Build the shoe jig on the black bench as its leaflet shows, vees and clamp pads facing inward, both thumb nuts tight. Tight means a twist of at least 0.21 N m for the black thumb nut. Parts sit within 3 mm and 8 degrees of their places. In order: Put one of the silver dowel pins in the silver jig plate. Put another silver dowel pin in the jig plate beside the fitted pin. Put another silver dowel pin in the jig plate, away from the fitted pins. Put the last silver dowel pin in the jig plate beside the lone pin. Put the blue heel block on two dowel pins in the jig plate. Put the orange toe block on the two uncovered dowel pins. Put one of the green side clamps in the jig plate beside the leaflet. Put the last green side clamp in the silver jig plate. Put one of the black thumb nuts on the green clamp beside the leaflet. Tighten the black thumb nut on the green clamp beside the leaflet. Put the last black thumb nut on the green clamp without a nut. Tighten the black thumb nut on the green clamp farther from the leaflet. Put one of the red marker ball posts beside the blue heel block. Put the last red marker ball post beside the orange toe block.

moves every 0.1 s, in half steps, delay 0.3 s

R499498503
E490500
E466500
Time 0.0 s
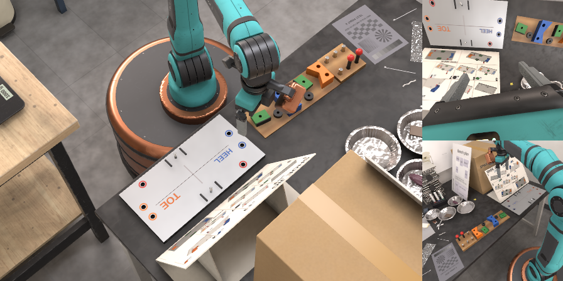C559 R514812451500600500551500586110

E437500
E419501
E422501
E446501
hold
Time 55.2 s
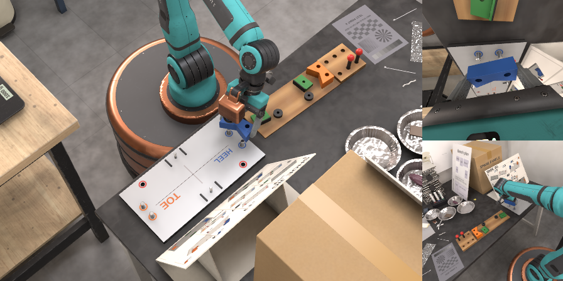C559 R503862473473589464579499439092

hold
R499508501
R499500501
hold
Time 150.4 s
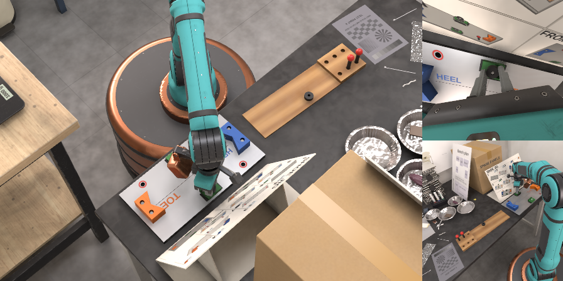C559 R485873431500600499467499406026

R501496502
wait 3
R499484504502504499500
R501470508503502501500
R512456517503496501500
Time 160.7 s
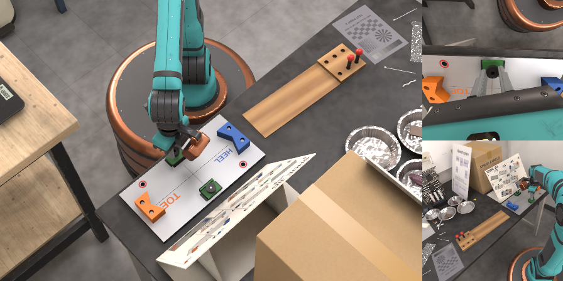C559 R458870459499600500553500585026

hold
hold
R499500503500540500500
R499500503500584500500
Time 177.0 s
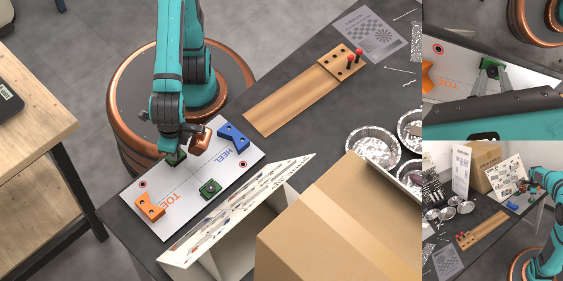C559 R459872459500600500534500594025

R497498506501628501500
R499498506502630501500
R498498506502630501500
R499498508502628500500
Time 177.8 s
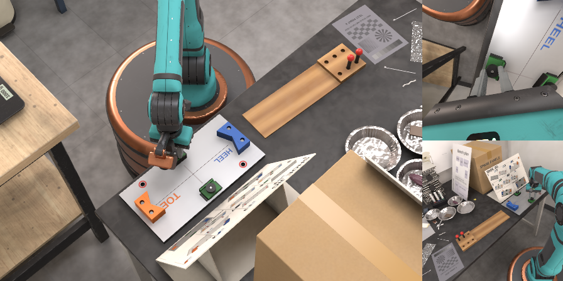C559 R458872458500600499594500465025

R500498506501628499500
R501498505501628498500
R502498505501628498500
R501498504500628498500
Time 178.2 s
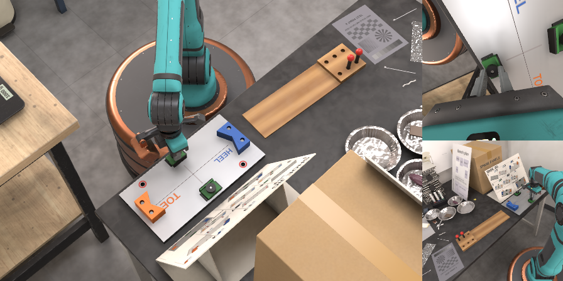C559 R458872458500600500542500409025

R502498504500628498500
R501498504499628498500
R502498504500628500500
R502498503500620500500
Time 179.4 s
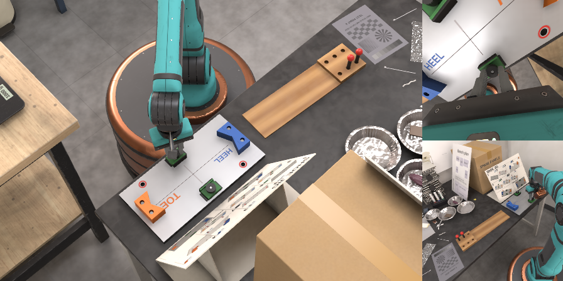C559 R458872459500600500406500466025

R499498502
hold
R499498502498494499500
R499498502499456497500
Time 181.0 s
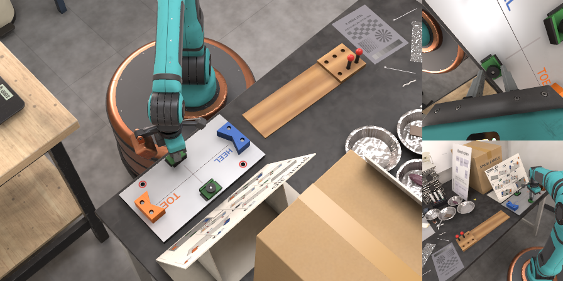C559 R459872459500600501545500411036

R500498503499372498500
R501496502499372498500
R500498502500372500500
R498498502498372500500
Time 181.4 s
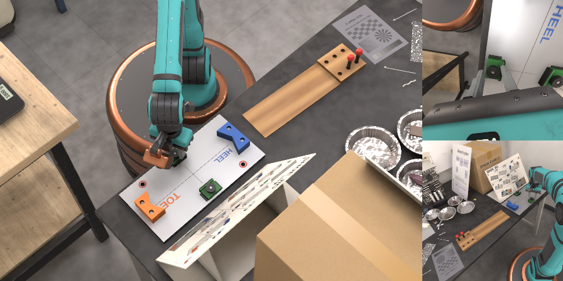C559 R458873459500600501595500469036

R500498502498374500500
R499496502498374499500
R499498502500372500500
R500498503500372500500
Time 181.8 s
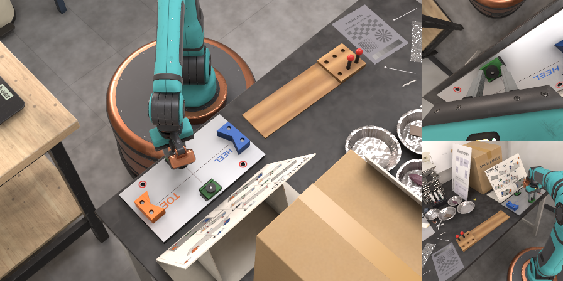C559 R459873459500600500589500545036

R500498503500372500500
R499498503500372500500
R498498502500372500500
R498498502502372500500
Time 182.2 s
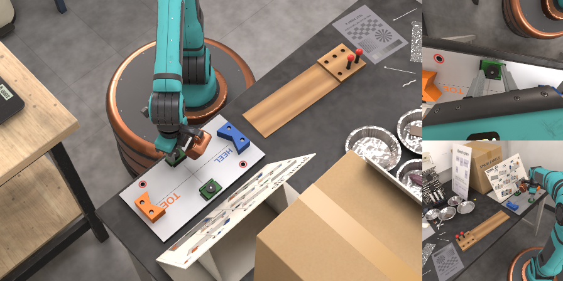C559 R459873459500600500531500595036

R500498502500372500500
R499496502500372500500
R501496503500380500500
R500496503500416500500
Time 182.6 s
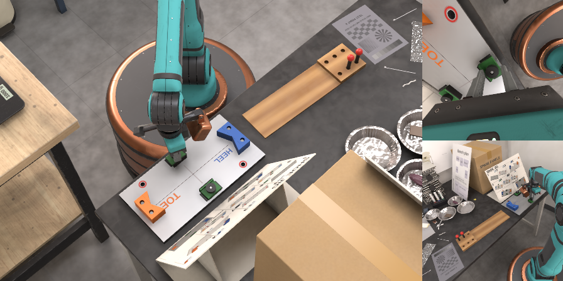C559 R458873459500600500455500589036

hold
R499498503500488500500
hold
hold
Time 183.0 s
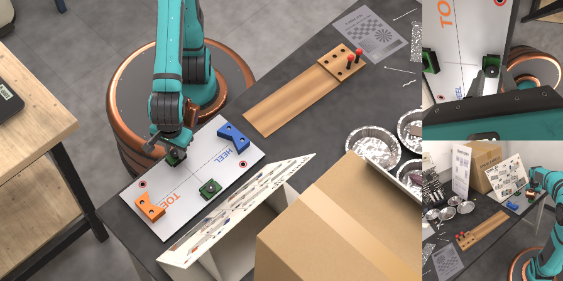C559 R459872459500600500410500544036

R499498503500500500493
hold
R499498503500500500493
R499498503500502500493
R499498503500502500493
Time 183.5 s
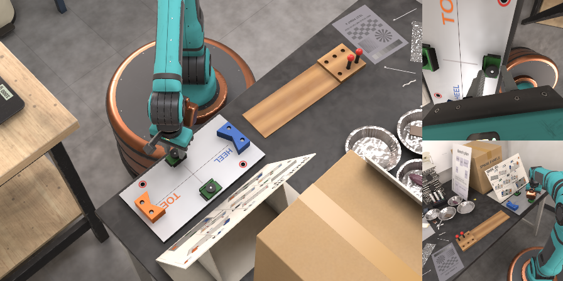C559 R459872459500600500409500542032

hold
R499498503500508500500
R499498503500546500500
R498498501500590500500
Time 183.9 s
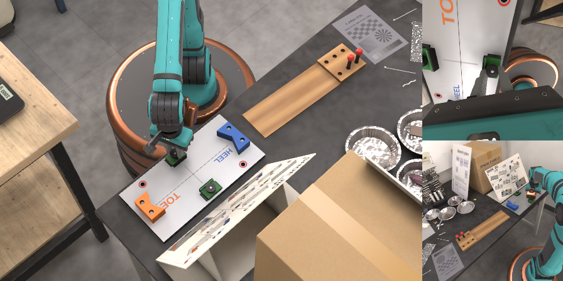C559 R459872459500600500409500542025

R498498501500622500500
R497498502500632500500
R497498503500636500500
R496498503500636500500
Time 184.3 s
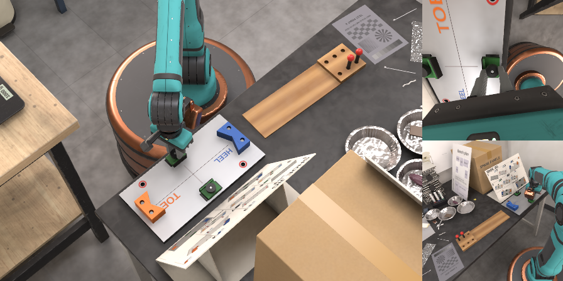C559 R459872459500600500422500562025

R497498503500638500500
R498498504500636502500
R497498504500636502500
R498498505501636502500
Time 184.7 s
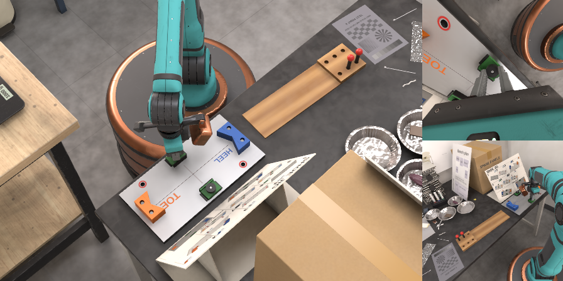C559 R459872459501600500492500600025

R497498507501638502500
R497498506501638501500
R498498506502636501500
R499498508502636501500
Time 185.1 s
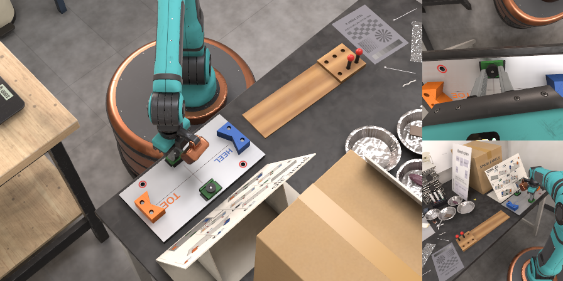C559 R459873458500600500568500573025

R498498508502636500500
R500498508502638500500
R499498506502636500500
R501498506502636499500
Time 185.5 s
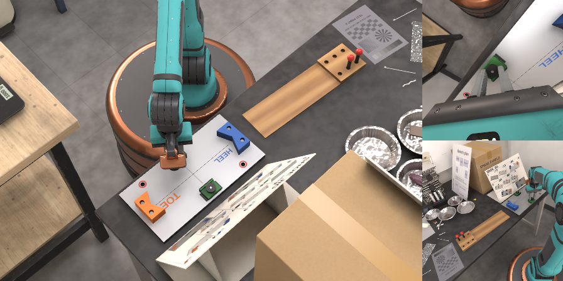C559 R459873458500600499600500499025

R500498507502636499500
R502498507501638499500
R501498505501638498500
R503498505501630498500
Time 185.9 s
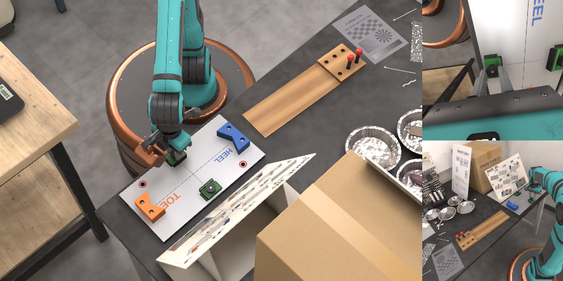C559 R458873458500600500567500426025

R502498504502590498500
R502498504502546500500
R501498504502516500500
hold
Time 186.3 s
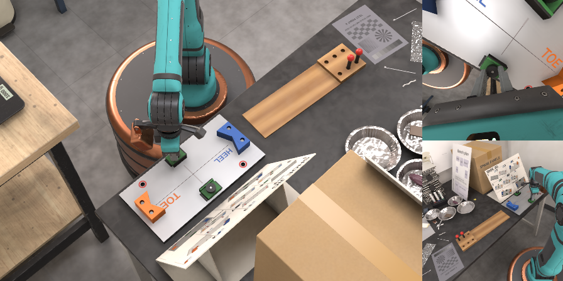C559 R458873459500600499491499400025

hold
R499498502500500500500
hold
hold
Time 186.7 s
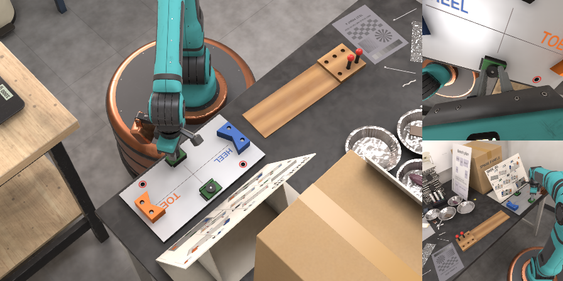C559 R458873459500600500472500404025

hold
R501498502500500500515
R501498502500500500511
hold
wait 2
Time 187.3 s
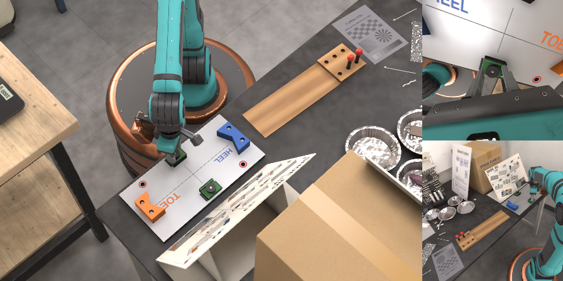C559 R458873459499600500472500404040

hold
R499484504499502498500
R502468506
R515454514501492502500
R531448526500476506500
R551450541500458508500
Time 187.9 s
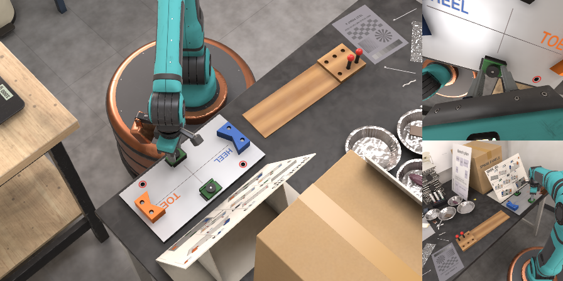C559 R458872459500600500472500404036

R566456554500444510500
R580464564500434512500
R587470567499428514492
R590476569498426514500
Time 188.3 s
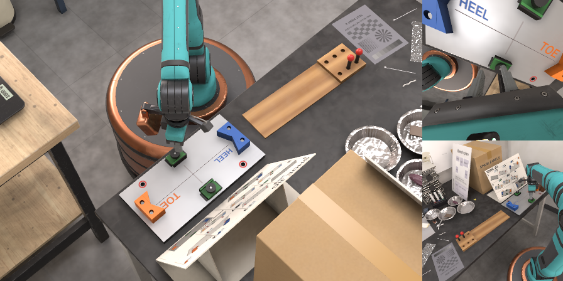C559 R465863464496600500488500401036

R593480568496424514500
R594484568493424513500
R596484567491424512500
R596488567490424510500
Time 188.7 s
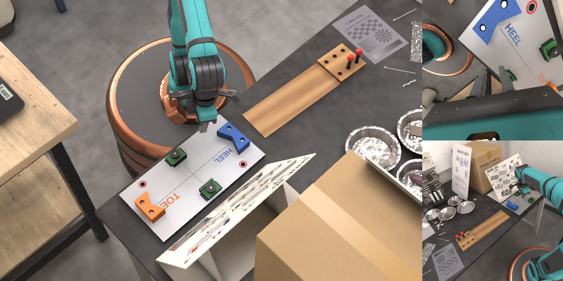C559 R480858475488599496531500405028

R598490565490424510500
R599492563488424508500
R601492565487424506500
R602494565486424505500
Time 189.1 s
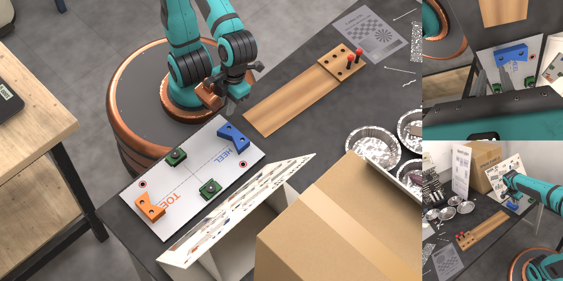C559 R497856486484597484570500429028

R604494566486424503500
R606498565486424502500
R607498566485424498500
R607500567485424496500
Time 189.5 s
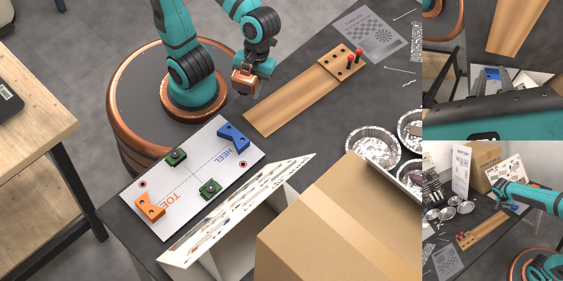C559 R515855498489595469595500468028

R610500568486424494500
R611502567486424495500
R613504569487422493500
R615506568489422490500
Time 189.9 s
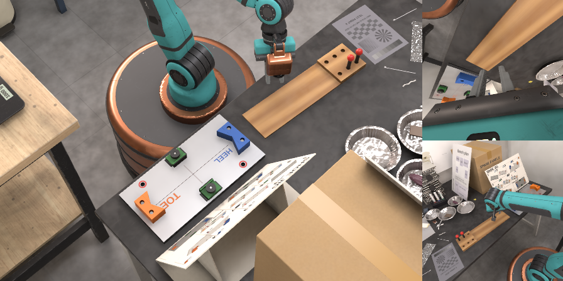C559 R534855509505591459599500514028

R617508571488424488500
R618510572489424487500
R617514571490426487500
R611518564493432487500
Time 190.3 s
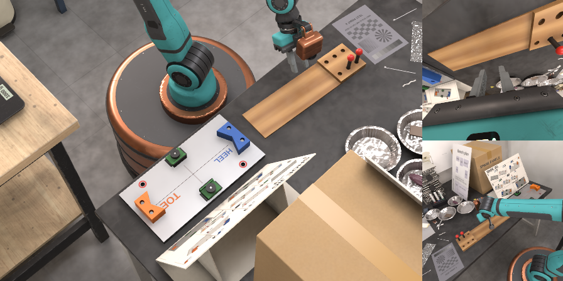C559 R554856521527587459582501557028

R601520555494440487500
R585524543497452488500
R568526530499464489500
R548526514
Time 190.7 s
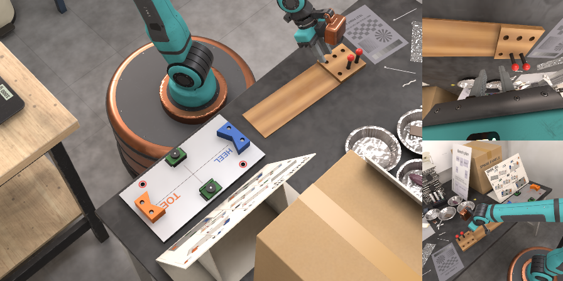C559 R574858533548583471551501586028

R529524504501490497500
R515516499
hold
hold
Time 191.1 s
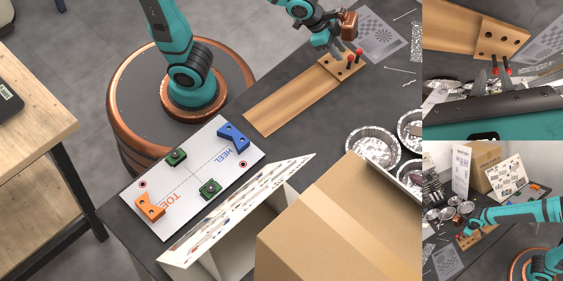C559 R585863538557580480532501595028

hold
hold
hold
R497498499
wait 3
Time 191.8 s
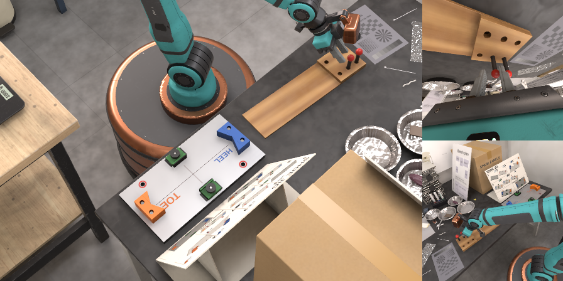C559 R587865538557580481531500595028

R509518501
R519536500500498500500
R528548497
R530544494
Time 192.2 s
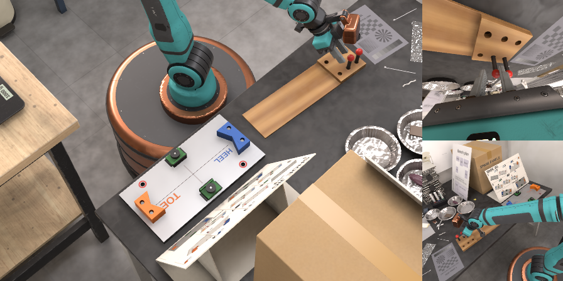C559 R586865537557580481531500595028

R523534495
R515522495
R506512498
hold
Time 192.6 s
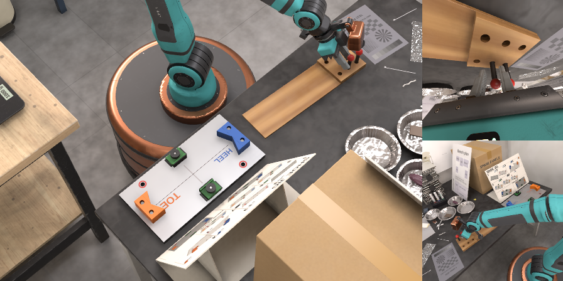C559 R591873537557580482531500595028

hold
R498496501499500498472
hold
hold
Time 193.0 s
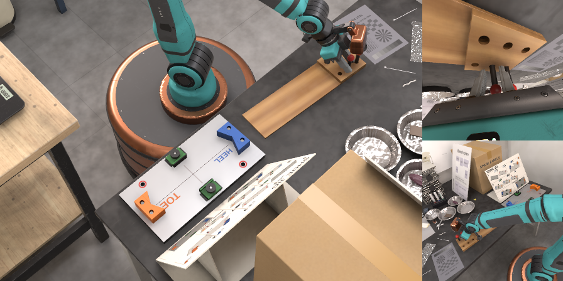C559 R593875536557580482531500595028

hold
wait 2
R500484500
R498468501
R492450496500502500500
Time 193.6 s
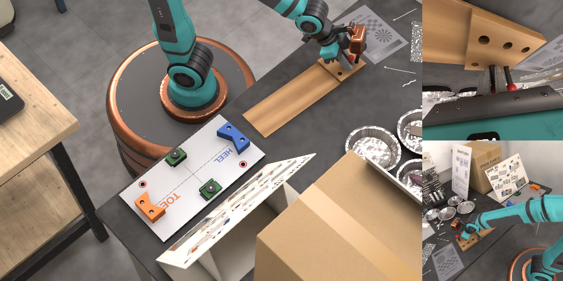C559 R593875536558579481531500595011

R483440487500504500500
R463442464500512500500
R442452441500518500500
R422464422500524500500
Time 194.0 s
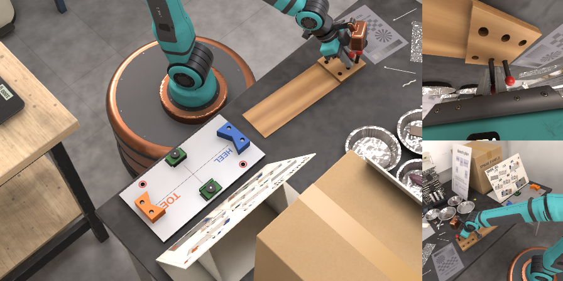C559 R592870536558580481531500595011

R412472410498528501500
R404478404498530501500
R402484403498532501500
R400488402498532501500
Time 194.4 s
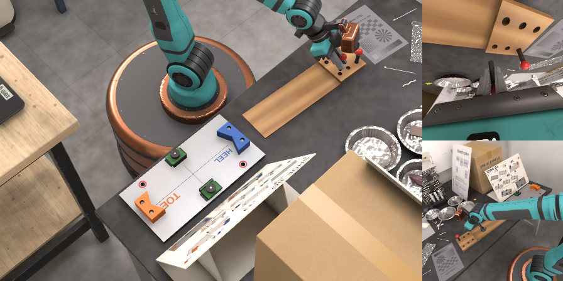C559 R582862525556579476541499591011

R399492402498532501500
R399494401498532501500
R401496402498532501500
R401496403498532501500
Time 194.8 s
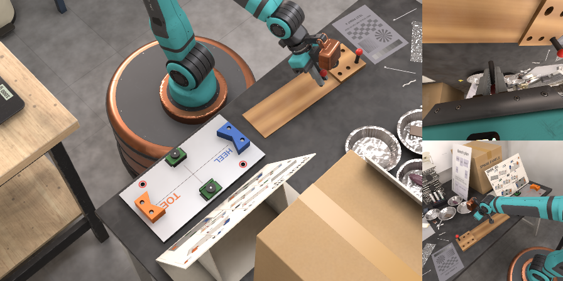C559 R566859508550579466557499582011

R400498402499532501500
R400500402499532501500
R398504401499532501500
R399506403499532502500
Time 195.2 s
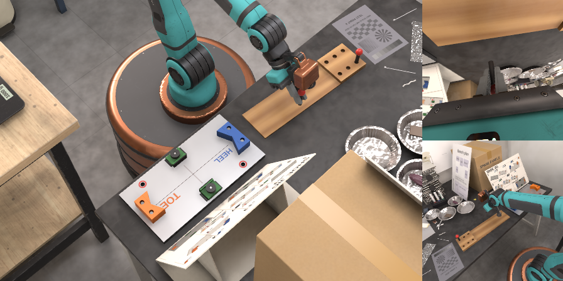C559 R549859491543579457571499570011

R399510402499532502500
R401512404499532502500
R403516407499530502500
R410520416499528502500
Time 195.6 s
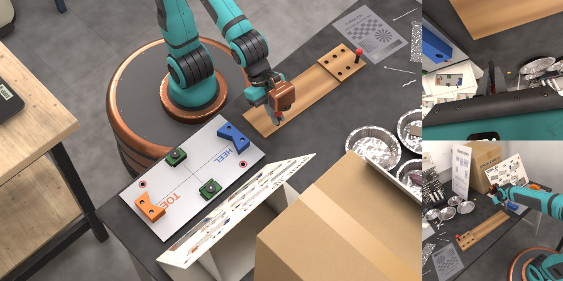C559 R531859474535580450583499556011

R421526426499526502500
R438532443499520502500
R454538459499514502500
R474538477
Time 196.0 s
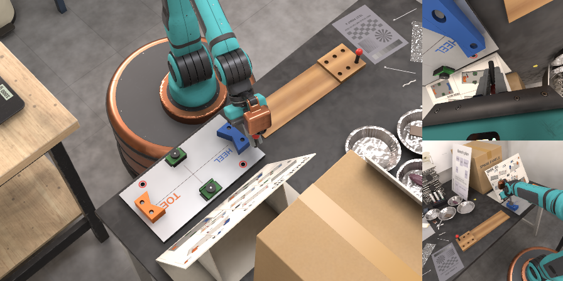C559 R515863458526580445591498540011

R488534491499504502500
R496520499
hold
hold
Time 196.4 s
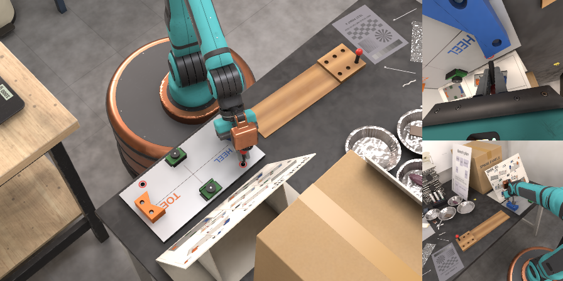C559 R508869451521580443594499533011

hold
R500500500
R500502500
R499506502
R499508502
R499510502
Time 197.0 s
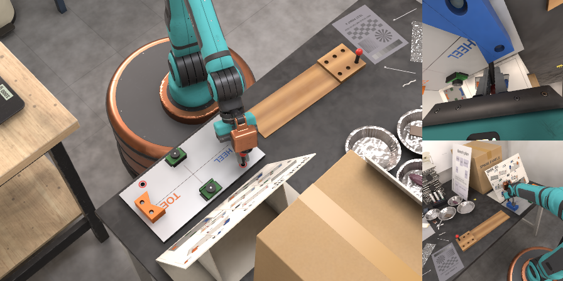C559 R508871451520580443595500533011

R499512502
R499512502
R499512502
R499510502
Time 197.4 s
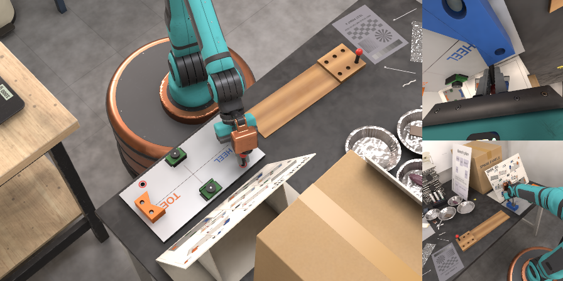C559 R508873451520580443595500533011

R499506502
hold
hold
R499500502500500500518
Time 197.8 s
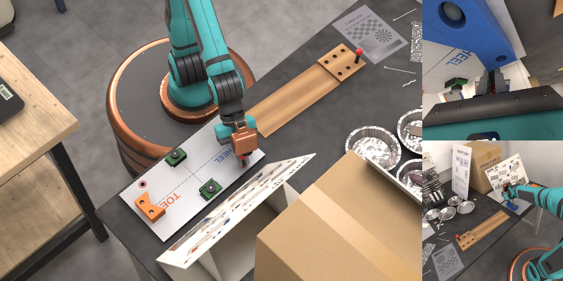C559 R508875451520580443595500533011

hold
hold
hold
hold
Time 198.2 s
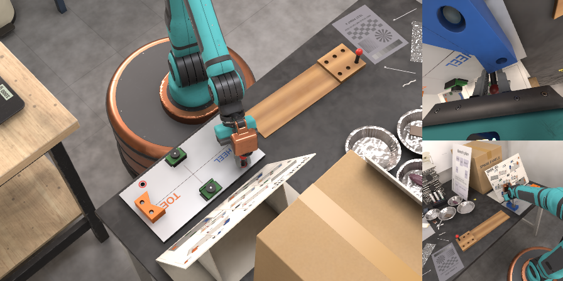C559 R508876451520580443595500533028

hold
R495486509
R492472518
R490452528
R490438535500498500500
R499420540500496500500
R511408548500494500500
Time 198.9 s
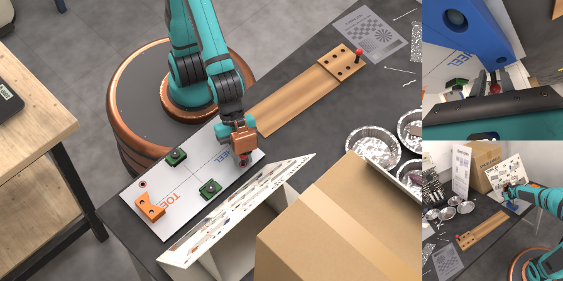C559 R507874452520580443595500533029

R530404564500490500500
R548410577500484500500
R566428591500478500500
R576446598500476500500
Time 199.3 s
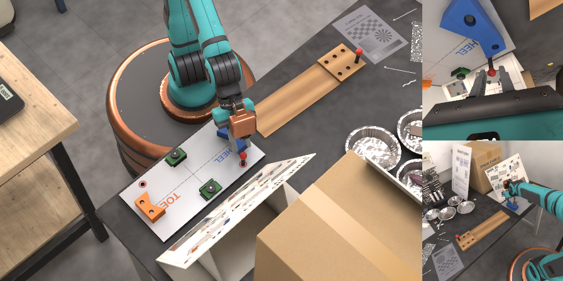C559 R507862459521580444594500534029

R585464604501474498500
R588474606501474498500
R590486606501472498500
R593492606501472498500
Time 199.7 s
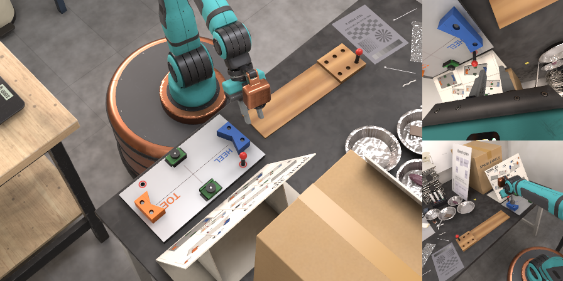C559 R518848473526580446590501545029

R594502604501472498500
R595506604501472498500
R597512603501472498500
R597514602501472498500
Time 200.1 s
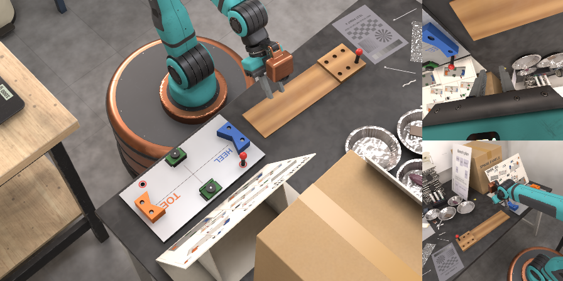C559 R533845492535580450581501558029

R600520602501472499500
R598522600501472499500
R599528600503472500500
R598532598503472500500
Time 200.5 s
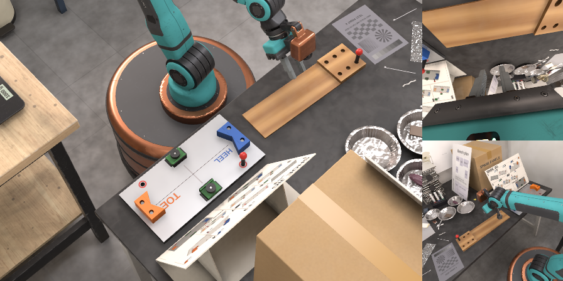C559 R550846510542579456571501570029

R599536595502472499500
R599538591502472499500
R590540581503476498500
R582542569502478499500
